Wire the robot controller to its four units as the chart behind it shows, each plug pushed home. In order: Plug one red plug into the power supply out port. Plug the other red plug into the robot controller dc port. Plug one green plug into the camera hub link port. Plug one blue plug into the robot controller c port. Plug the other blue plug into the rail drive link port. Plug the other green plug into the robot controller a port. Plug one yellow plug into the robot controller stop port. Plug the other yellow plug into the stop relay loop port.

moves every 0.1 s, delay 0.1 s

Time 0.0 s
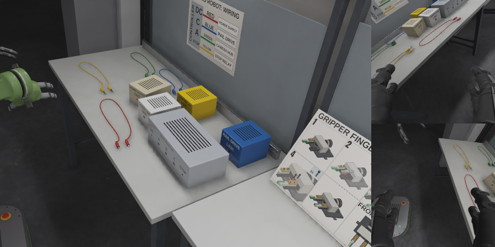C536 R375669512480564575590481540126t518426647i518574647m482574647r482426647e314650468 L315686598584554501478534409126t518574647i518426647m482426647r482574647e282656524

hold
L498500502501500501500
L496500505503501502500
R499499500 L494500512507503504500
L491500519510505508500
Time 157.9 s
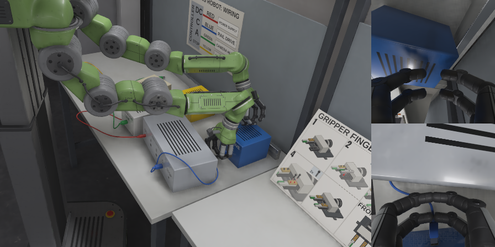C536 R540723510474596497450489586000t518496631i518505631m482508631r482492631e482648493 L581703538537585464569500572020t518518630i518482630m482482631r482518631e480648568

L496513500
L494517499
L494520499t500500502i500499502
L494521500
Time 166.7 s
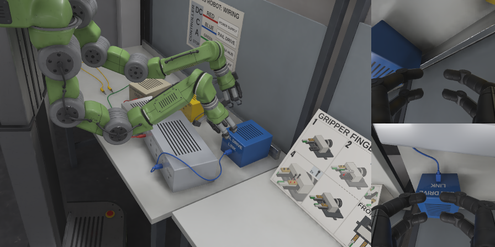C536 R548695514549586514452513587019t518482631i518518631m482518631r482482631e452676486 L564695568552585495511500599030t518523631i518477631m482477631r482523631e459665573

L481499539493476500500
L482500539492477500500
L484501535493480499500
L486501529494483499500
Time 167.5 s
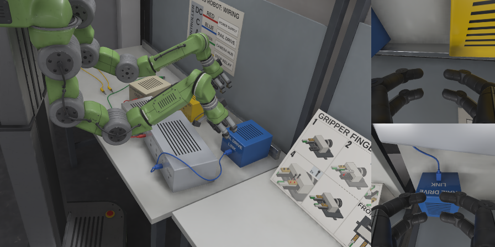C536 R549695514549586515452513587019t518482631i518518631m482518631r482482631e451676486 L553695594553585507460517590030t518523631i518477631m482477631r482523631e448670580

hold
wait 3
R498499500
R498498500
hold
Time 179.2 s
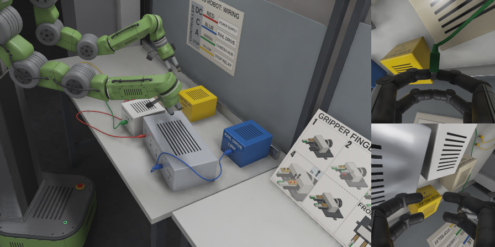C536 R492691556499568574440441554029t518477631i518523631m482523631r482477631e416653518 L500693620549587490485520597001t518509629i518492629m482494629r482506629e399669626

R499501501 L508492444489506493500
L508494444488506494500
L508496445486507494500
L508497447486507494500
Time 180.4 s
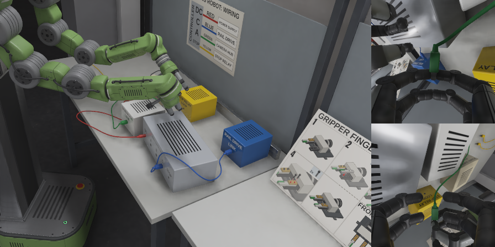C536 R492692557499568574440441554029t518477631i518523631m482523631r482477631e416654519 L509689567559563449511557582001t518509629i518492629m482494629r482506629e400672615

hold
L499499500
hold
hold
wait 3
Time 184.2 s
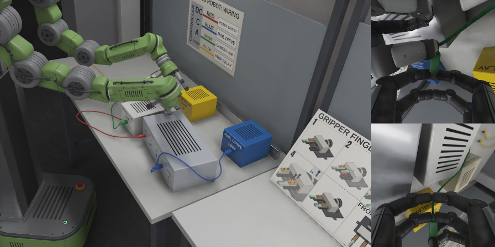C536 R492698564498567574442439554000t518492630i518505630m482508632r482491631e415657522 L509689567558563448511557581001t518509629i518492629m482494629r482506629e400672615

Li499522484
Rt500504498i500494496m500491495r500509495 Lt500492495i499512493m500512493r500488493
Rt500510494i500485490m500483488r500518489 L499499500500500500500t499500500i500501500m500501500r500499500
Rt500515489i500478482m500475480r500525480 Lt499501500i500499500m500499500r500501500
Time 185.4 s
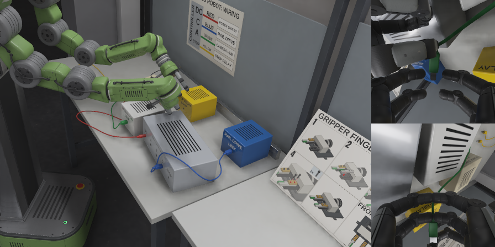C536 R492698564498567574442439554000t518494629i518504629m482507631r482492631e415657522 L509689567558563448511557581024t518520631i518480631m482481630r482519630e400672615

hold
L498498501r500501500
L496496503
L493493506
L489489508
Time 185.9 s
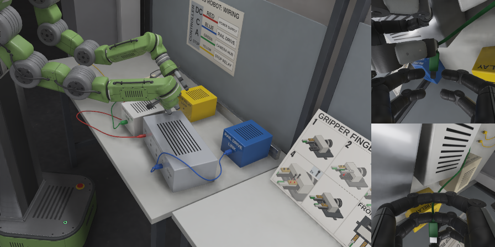C536 R492698564498567574442439554000t518494629i518504629m482507631r482492631e415657522 L509688568558563448511557581024t518520631i518480631m482481630r482520630e400672616

L487487510
L487487511
L489488509
L492491507
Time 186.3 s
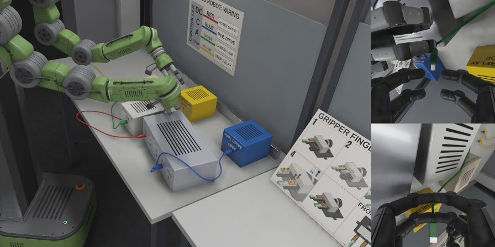C536 R491698565498567574442439554000t518494629i518504629m482507631r482492631e415657522 L503682572559562448511557581024t518520631i518480631m482481630r482520630e396672617

L495496504
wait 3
L499499500
hold
L499499501
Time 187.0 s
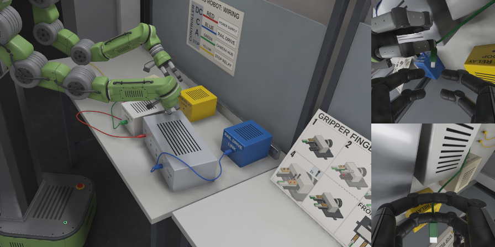C536 R492698564498567574442439554000t518494629i518504629m482507631r482492631e415657522 L502681573558563448511557581024t518520631i518480631m482481630r482520630e395672618

hold
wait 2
R495499498498501500500
R491499494496501500500
R484499490493501500500
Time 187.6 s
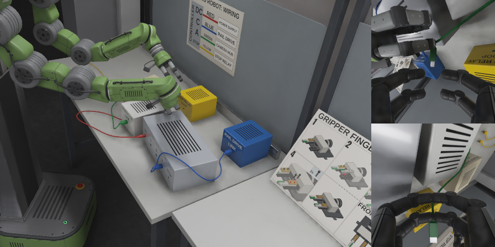C536 R490698564499569573442440556000t518494629i518504629m482507631r482492631e413658522 L502681574558563448511557581024t518520631i518480631m482481630r482520630e395672618

R477499485490502500500 Lt500498500i500502500m500501500r500498500
R469500479486503500500 L498501498502501499500t500498499i500504499m500503499r500497499
R464500475483503500500 L497502495505503499500t500499500i500502500m500501500r500498500
R462501473482503500500 L495504491510506499500t500499499i500503499m500502499r500498499
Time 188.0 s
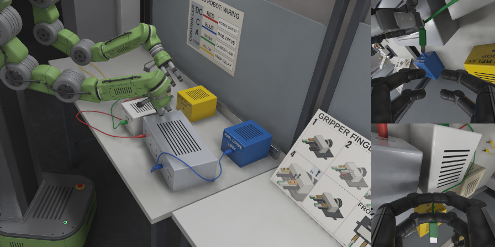C536 R482698557502578562444449565000t518494629i518504629m482507631r482492631e404661523 L502681573558563449511556582021t518518631i518481631m482481630r482519630e395672618

R461501473482504501500 L494507487514509498500t500500501i500499501m500500501r500500501
R461501473481504501500 L493511482518513497500i500499500
R462501473481504500500 L492513478522517497500
R463501472481504500500e470509504 L491514475522520497500e507494490
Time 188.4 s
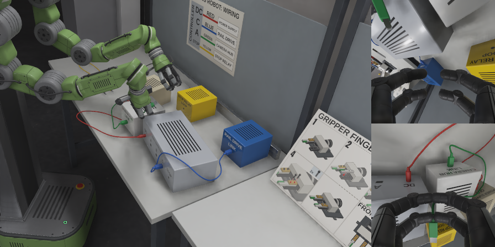C536 R465699544506592539449470580000t518494629i518504629m482507631r482492631e388664524 L500685568553571455525538589019t518518631i518483631m482482630r482518631e397671614

R467501471481504502500t500514490e474500503 L491514473519522498500e511493483
R481500469481504506500e492486502 L492514473516523498500t500500499e514496484
R497499468481503511500 L493513474513524498500e513496486
R513500470483503515500e516488501 L493514476509523498500e509495489
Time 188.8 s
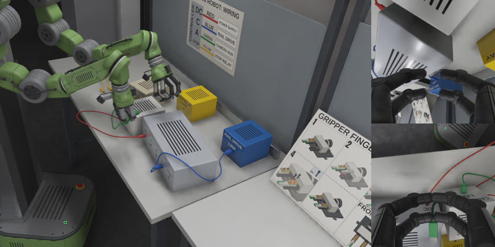C536 R453699530506599511455493589000t518494629i518504629m482507631r482492631e377664525 L496692556543582462555510583020t518518631i518482630m482482631r482518631e402668607

R522502473486503516500 L495513480506519498500
R520512479489502514500 L496517488504513499500
R513523486492502509500 L497520493501507499500
R505532494 L497519497500503500500
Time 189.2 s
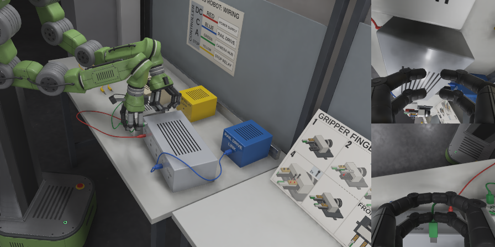C536 R460702518484598491459502591000t518494629i518504629m482507631r482492631e393656525 L494699547533585460576500564020t518518630i518482630m482482631r482518631e405667604

R500535499498500500500 L497515500
R498534500 L497512501
R499529500 L496515501t500500501i500500501
R500522500 L495519501
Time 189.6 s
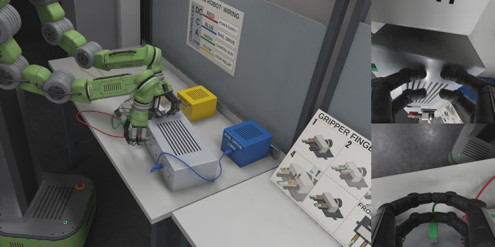C536 R461717516480597487460504591000t518494629i518504629m482507631r482492631e397665525 L494705546533585459578500562019t518518629i518483629m482482631r482518631e405669604

R501514501 L495521501
R501507501 L495522501t500500503i500498504
Lt500500502i500500502m500503499r500497499
Lt500498501i500503501m500506497r500494497
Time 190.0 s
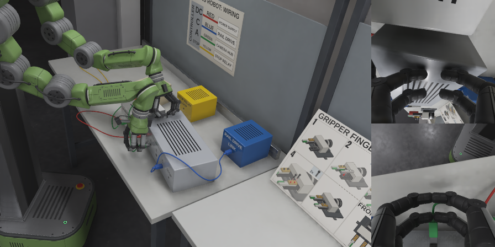C536 R461724516481597487460505591000t518494629i518504629m482507631r482492631e396669525 L494705546534585459578499562019t518518628i518484628m482482631r482518631e405669603

Lt500497500i500504500m500507496r500493496
Lt500497501m500504498r500496498
R500500500 Li500502502m500501500
R501500500 Lm500499501r500501501
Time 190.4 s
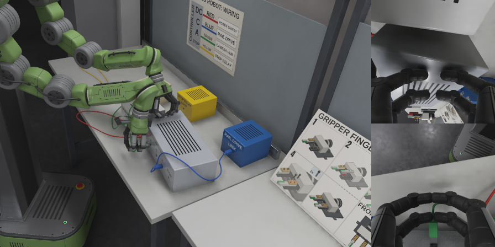C536 R461724516481597487460505591000t518494629i518504629m482507631r482492631e396669525 L493705545533585459578499562016t518518627i518485626m482488628r482512628e405669603

Lt500499503i500500503m500498501r500502501
R501500500 Lm500497501r500503501
Lt500500503i500499503m500497501r500503501
R501500500 Li500499504m500497501r500503501
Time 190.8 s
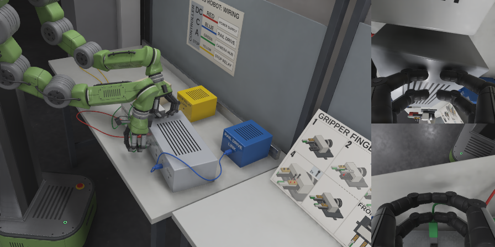C536 R461724516481597487460505591000t518494629i518504629m482507631r482492631e397669525 L493705545533585459578499562016t518517627i518485626m482485629r482515629e405669603

Li500498504
R501498501500500501500 Lt500501504m500498501r500502501
R502494501501500502500
R502493501501500502500 Lt500500503
R501497501 Li500499504m500501500r500499500
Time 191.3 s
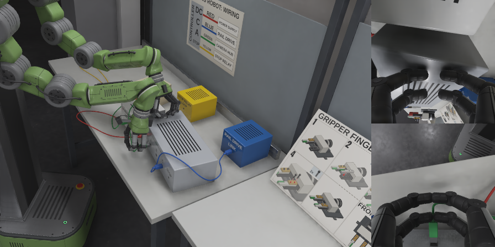C536 R461723516480597487459503591000t518494629i518504629m482507631r482492631e398668525 L493705545533585459578499562016t518517627i518485626m482484630r482516630e405669603

R501501501
R502502501
R503502501
R504503501
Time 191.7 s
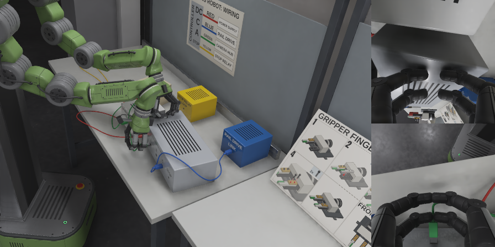C536 R462722517479597488460503591000t518494629i518504629m482507631r482492631e399667525 L493705545533585459578499562016t518517627i518485626m482484630r482516630e405669603

R503503501
R502502501
R503501501 Lm500499500r500501500
R504501502
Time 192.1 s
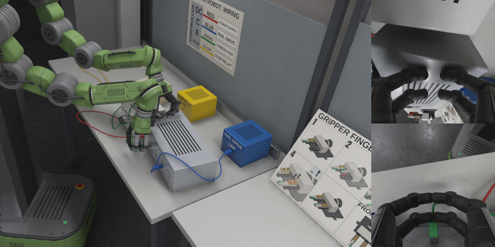C536 R463723517479597488460503591000t518494629i518504629m482507631r482492631e400667525 L493705545533585459578499562016t518517627i518485626m482484630r482516630e405669603

R504501502 Li500498504
hold
Li500499504m500501500r500499500
hold
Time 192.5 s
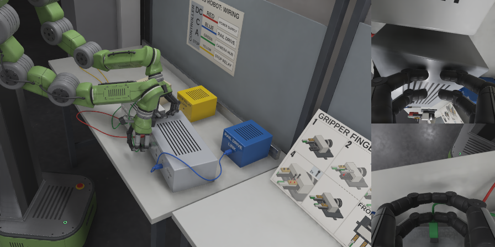C536 R464724517479597488459503591000t518494629i518504629m482507631r482492631e401667525 L493705545533585459578499562016t518517627i518485626m482484630r482516630e405669603

hold
R505499503 Li500499503
R508499505
R509499505 Lm500499500r500501500
R510498506 Lt500500503i500498503
R509498505 Li500498504
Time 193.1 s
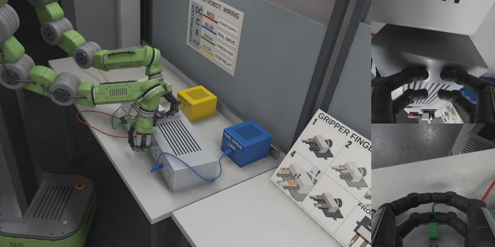C536 R465724518478597487460503591000t518494629i518504629m482507631r482492631e402666526 L493705545533585459578499562016t518517627i518486626m482484630r482516630e405669603

hold
hold
R503500502 Li500498503m500501500r500499500
R500501500
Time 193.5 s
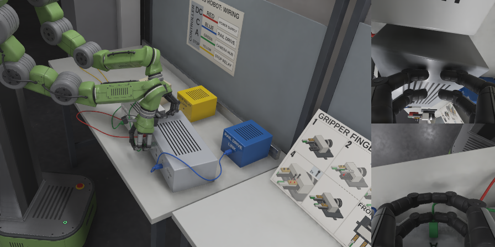C536 R466724518478597487460503591000t518494629i518504629m482507631r482492631e403666526 L493705545534585459578499562016t518518627i518486626m482484630r482516630e405669603

R499501500
R499501500
R499501500
Lm500499500r500501500
Li500499504
R500501500i500479484r500525481
Rt500508493i500486489m500482486r500518486
Rt500498499i500500497m500497495r500504495
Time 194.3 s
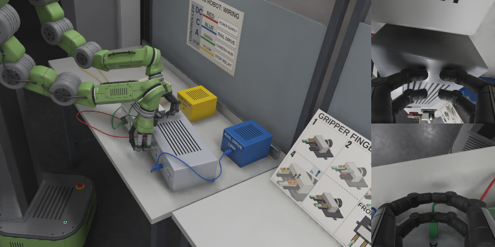C536 R466724518479597488460503591000t518494629i518504629m482507631r482492631e402666526 L493705545533585459578499562016t518517627i518485626m482484630r482516630e405669603

Rt500490501i500511501m500508499r500493499 Li500499503m500501500r500499500
Rt500490502i500512502m500510500r500491500
Rm500510501r500490501
R501500501m500505501r500495501
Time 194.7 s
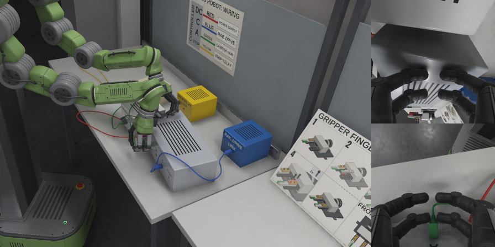C536 R465724518479597488460503591014t518484630i518514630m482516630r482485630e402666526 L493705545533585459578499562016t518517627i518485626m482484630r482516630e405669603

Rm500501500
Ri500501500r500501500 Lm500499500r500501500
Rm500499500
Li500498504
hold
Li500499504
R500499500 L496520503i500499503m500501500r500499500
R500495500 L496515503
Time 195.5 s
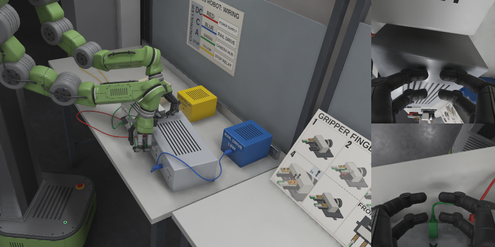C536 R465724518479597488460503591017t518483631i518516630m482517630r482484630e402666526 L493705545533585459578499562016t518517627i518485626m482484630r482516630e405669603

R500491500t500497500i500503500m500503500r500497500 L496509503
R499487502500503498500t500494500i500507500m500506500r500493500 L496499504
R496484505500508495500m500506500 L494488506500499500500m500499500r500501500
R492486510500514490500 L490482513501499498500
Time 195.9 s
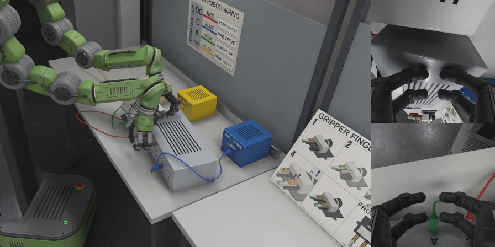C536 R466721518480597488461503592022t518480631i518519630m482519630r482481630e401665526 L493705546532586460578500562015t518516629i518485628m482485630r482515630e405668603

R489488513500521485500 L486482521503499496500t500501501i500498502m500498501r500502501
R487489515501527482500 L480487532506498496500m500498501r500502501
R488489517504529481500 L476488541508497496500i500498501
R489489518506530481500 L474489546509497496500
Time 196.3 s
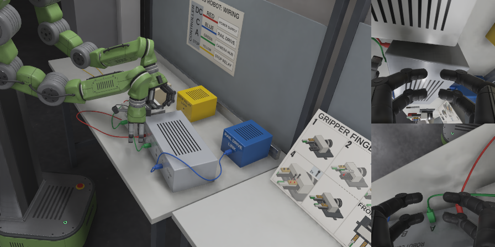C536 R462715523498600492492508599030t518477631i518523630m482523631r482477630e388668527 L487698555537586465577493564018t518518630i518483630m482483630r482517630e398671607

R490489518508531482500e463512501 L473492548509497496500
R491488518510532484500e467510501 L472496549508498496500
R491487518512532487500e470505500 L473498547507498497500
R491486519513532489500e473502500 L477499541506498498500
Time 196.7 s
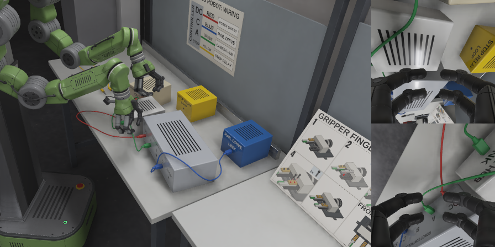C536 R459709531524597499539492592030t518477631i518523630m482523631r482477630e371673527 L475695576544587477573480565020t518518631i518482631m482482631r482518631e384676615

R491484518514532490500e477500499 L481501532505498499500
R491484517516532493500e481499499 L487501521
R492483517517531495500 L493501513502500500500
R493483516517531496500 L497501506
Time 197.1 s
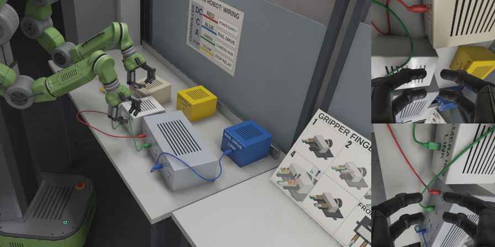C536 R455702540538592504574467558030t518477631i518523630m482523631r482477630e360673527 L467694590547587483571474565020t518518631i518482631m482482631r482518631e374678620

R492483515516529497500 L498500502
R493485512514525499500
R494488509512520499500
R496492506509513499500
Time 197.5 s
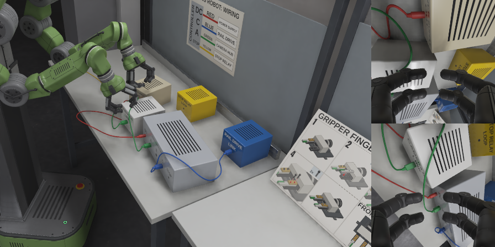C536 R453695546545589507588455512030t518477631i518523630m482523631r482477630e356670526 L467695592546587484572473565020t518518631i518482631m482482631r482518631e373678620

R497495504505507500500
R499498502502503500500
hold
R499499500500500500500
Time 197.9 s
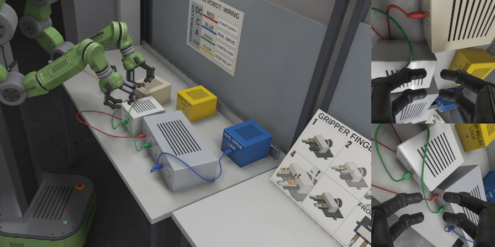C536 R452693548546588509589454496030t518477631i518523630m482523631r482477630e355669526 L467695592546587484572473565020t518518631i518482631m482482631r482518631e373678620

hold
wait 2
R499500500
hold
R498500500
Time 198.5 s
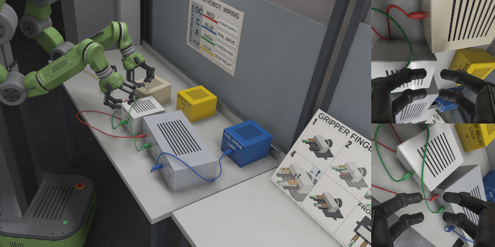C536 R452692548546588509589454496030t518477631i518523630m482523631r482477630e355669526 L467695592546587484572473565020t518518631i518482631m482482631r482518631e373678620

hold
hold
hold
B500501503
B499503512
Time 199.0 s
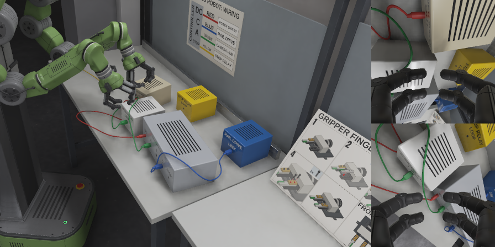C536 R451693548546588509589454496030t518477631i518523630m482523631r482477630e354669526 L466695592546587484572473565020t518518631i518482631m482482631r482518631e373678620

B497507525
B496511538
B495514550
B494516559
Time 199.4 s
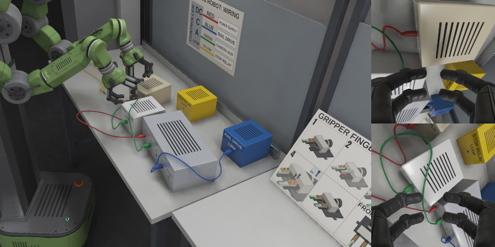C536 R452693562545588513589454503030t518477631i518523630m482523631r482477630e357669530 L464695606548587489566473571020t518518631i518482631m482482631r482518631e369678626

L499500502 B493518566
B493520571
B493520574
B492520574
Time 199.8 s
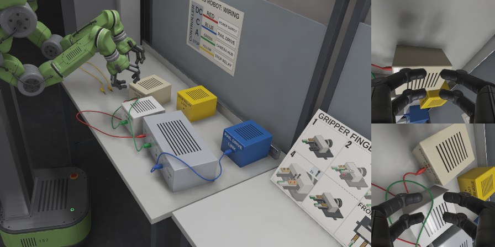C536 R450693595542588522586454522030t518477631i518523630m482523631r482477630e363669543 L452695641549587499550473583020t518518631i518482631m482482631r482518631e356678639

B492519571
B493518565
B494516558
B495513548
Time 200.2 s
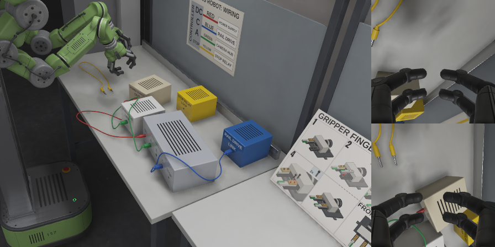C536 R440692626536588530580454539030t518477631i518523630m482523631r482477630e366669558 L432695672548587509531474591020t518518631i518482631m482482631r482518631e338678650

B497510537
B498507525
B499503511
hold
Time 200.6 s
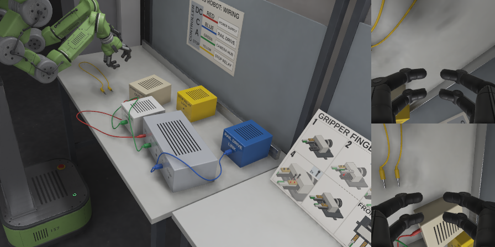C536 R433693641533588534575454547030t518477631i518523630m482523631r482477630e367669566 L421695685547587514522474594020t518518631i518482631m482482631r482518631e328678655

hold
hold
hold
hold
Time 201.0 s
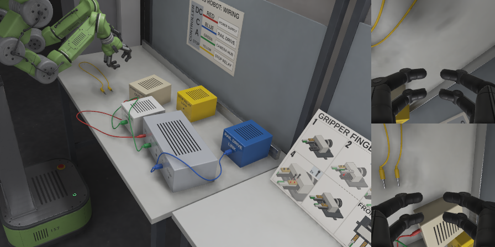C536 R434693640533588534575454547030t518477631i518523630m482523631r482477630e367669566 L421695684547587514522473594020t518518631i518482631m482482631r482518631e328678655

R495502501499500501500
R491507502499500503500
R485513503498499506500
R479520504497499509500
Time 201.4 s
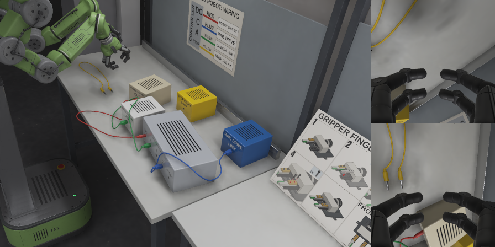C536 R431695641530590533577457548030t518477631i518523630m482523631r482477630e367669566 L421695685547587514522473594020t518518631i518482631m482482631r482518631e328678655

R472526507496499512500
R466531509495499514500
R463533509494499515500
R464532508494499516500
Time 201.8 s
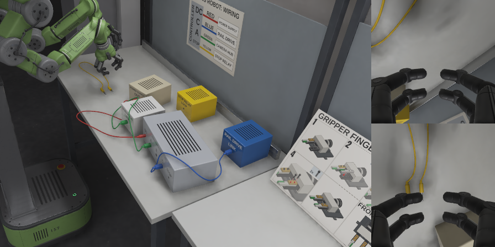C536 R418708644512596526582476551030t518477631i518523630m482523631r482477630e367668567 L421695685547587514522473594020t518518631i518482631m482482631r482518631e328678655

R470527507495499515500
R476521506495499512500
R483514503497499508500
R490508502499499505500
